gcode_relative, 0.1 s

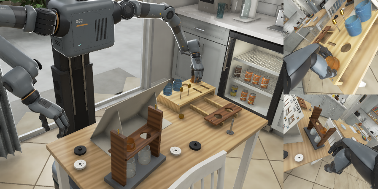R 441 -377 292, 0 0 -100, 78 62 0, 41, tips 17 18 124, 26 75 125, 6 76 125, -15 76 121. L 244 697 79, 0 0 -100, -90 43 0, 44, tips 17 -20 124, 27 -81 125, 6 -81 125, -13 -40 66. Base. Camera 1259 -702 937, -64 58 -51, 66 75 3

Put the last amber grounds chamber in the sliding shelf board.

T1 G91 G1 X0.0 Y0.0 Z0.0 A0.0 B0.0 C0.0 S41.8
T2 G91 G1 X0.0 Y0.0 Z0.0 A0.0 B0.0 C0.0 S27.1
T2 M100 (thumb) 1.0 -5.0 -1.0
T2 M100 (index) 0.0 3.0 -1.0
T2 M100 (middle) 0.0 2.9 -1.0
T2 M100 (ring) 0.2 -0.1 -2.3
